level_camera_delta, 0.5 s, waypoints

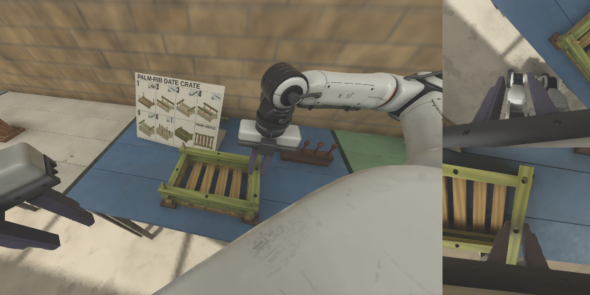R 106 378 246, 0 100 -1, 98 0 -19, 21. L -271 293 67, 0 100 0, 73 0 69, 42. Base. Camera 1332, 0 75 67, 100 0 0

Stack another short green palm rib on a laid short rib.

R500514500501499500479 L500500500500502500500 B500500500
